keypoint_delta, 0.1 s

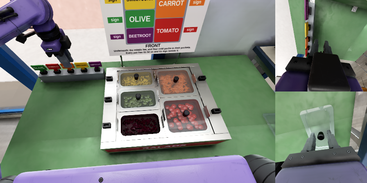R 642 552 157, 0 100 0, 100 0 2, 40. L -291 388 388, 0 100 1, 7 1 -100, 21. Base. Head -4 58. Camera 1360, 0 85 53, 100 0 0

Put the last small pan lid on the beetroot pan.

R500501499500499501500499501 L500500500 B500500500 E500500
